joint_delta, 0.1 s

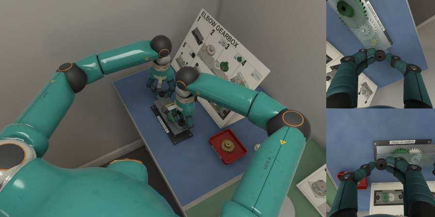R joints 98 40 -80 95 -89 81 -155, 463 -31 107, 0 2 -100, 63 77 1, 22, tips 0 -20 145, 12 19 146, -12 19 147. L joints 87 34 -58 70 -104 97 155, 565 90 106, 0 1 -100, -23 97 1, 22, tips 0 20 145, 12 -19 147, -12 -19 147. Torso joints 464. Base. Camera -32 -160 895, 54 22 -81, 37 -93 -1

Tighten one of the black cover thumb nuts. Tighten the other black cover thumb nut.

R499500499500499499505501t500499500i500496500m500501500 L499500499500499499499498t500498499i500502499m500503499
